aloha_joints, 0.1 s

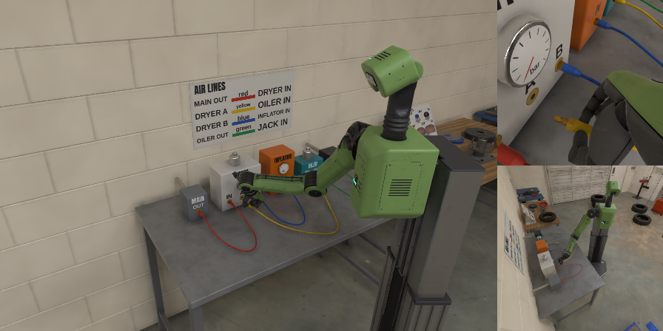R joints 17 31 72 -97 140, 456 -508 38, 36 -14 -92, -78 -59 -21, 2, tips 17 35 105, 18 58 108, 7 45 62, -10 43 55. Torso joints 832. Base. Camera 450 934 986, 0 -89 -45, -100 0 0
[0.288, 0.546, 1.260, -1.689, 2.438, 0.02, 0.017, 0.035, 0.105, 0.018, 0.058, 0.108, 0.007, 0.045, 0.062, -0.010, 0.043, 0.055, 0.832, 0.000, 0.000, 0.000]

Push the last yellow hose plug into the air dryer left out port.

[0.307, 0.548, 1.216, -1.678, 2.458, 0.00, 0.020, 0.050, 0.098, 0.021, 0.043, 0.099, 0.007, 0.044, 0.063, -0.010, 0.042, 0.055, 0.832, 0.000, 0.000, 0.000]
